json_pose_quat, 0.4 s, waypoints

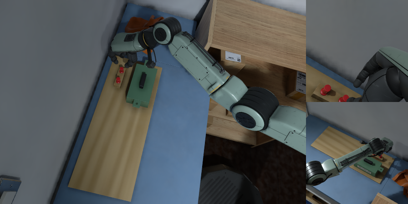R 891 154 955, 5 3 -100, 85 52 6, 12, tips 19 34 148, 21 79 150, 8 52 90, -13 48 79. Camera 518 455 1684, 21 -36 -91, -65 -74 14
{"arm": {"position": [0.891, 0.154, 0.955], "rotation": [0.012, 0.487, 0.873, 0.026], "gripper": 0.012, "thumb": [0.019, 0.034, 0.148], "index": [0.021, 0.079, 0.150], "middle": [0.008, 0.052, 0.090], "ring": [-0.013, 0.048, 0.079]}}

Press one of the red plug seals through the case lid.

{"arm": {"position": [0.891, 0.154, 0.936], "rotation": [0.014, 0.487, 0.873, 0.027], "gripper": 0.013, "thumb": [0.020, 0.035, 0.149], "middle": [0.008, 0.053, 0.089], "ring": [-0.013, 0.048, 0.080]}}
